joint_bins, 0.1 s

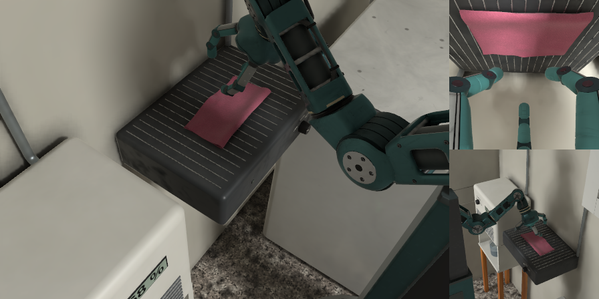R joints 102 37 92 -31 -106 -80, -68 -552 1108, 4 -56 -83, 89 -35 28, 70, tips 0 -43 153, 38 22 153, -38 22 153. Torso joints 798. Camera 467 -192 1618, -54 -37 -76, -58 81 2

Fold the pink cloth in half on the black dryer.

done
